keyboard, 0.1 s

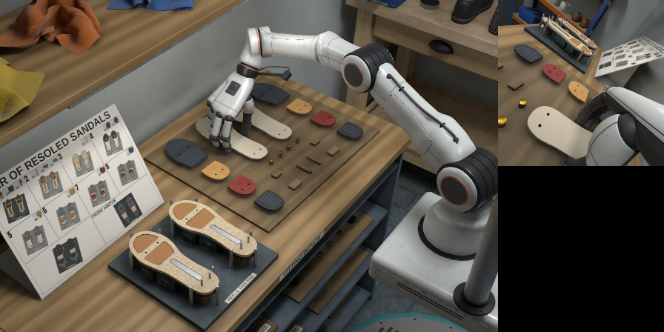R -21 1277 1593, 0 100 1, -63 1 -77, 64, tips 21 23 177, 34 107 178, 9 108 178, -14 57 93, -30 56 84. Base. Camera 2130, 1 66 76, 100 -2 0

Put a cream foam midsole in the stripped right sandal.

> r2 x17
